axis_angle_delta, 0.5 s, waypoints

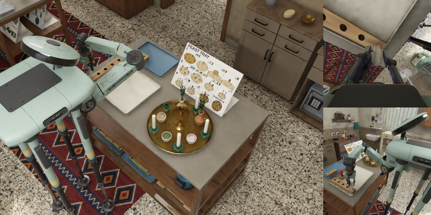R 459 278 912, 0 0 -100, -87 -49 0, 31. Base. Camera -315 -1086 2377, 46 43 -78, 69 -73 1

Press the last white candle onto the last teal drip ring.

position: 0.0 0.0 0.0; gripper: 1.0
base: 0.0 0.0 0.0
